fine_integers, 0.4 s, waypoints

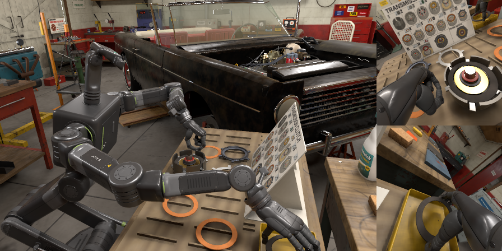R 778 -464 59, 17 -14 -98, 85 -48 22, 96, tips 15 -20 118, 21 113 120, 4 113 122, -12 109 120, -28 104 102. L 490 34 62, -6 -30 -95, -98 18 0, 0, tips 17 -40 106, 19 -50 107, 7 -44 68, -10 -41 60, -21 -41 55. Base. Camera 589 -1014 642, -11 91 -40, 99 11 -3
77763,-46377,5908,25386,14668,1099,9600,1465,-1977,11849,2107,11298,12039,386,11280,12197,-1226,10882,12006,-2805,10374,10235,48982,3386,6185,18538,-22157,2863,0,1703,-4010,10619,1936,-5021,10727,683,-4374,6831,-971,-4108,6021,-2110,-4052,5498,0,0,0

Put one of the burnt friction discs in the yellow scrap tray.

77856,-46353,4766,25411,14782,1100,9600,1477,-1735,11968,2082,10988,12161,421,11076,12285,-1274,10752,12089,-2808,10378,10233,48971,3459,6191,18606,-22302,2868,0,1766,-4171,10467,1941,-4894,10628,676,-4369,6899,-1050,-4052,6075,-2098,-4048,5497,-32,0,-1
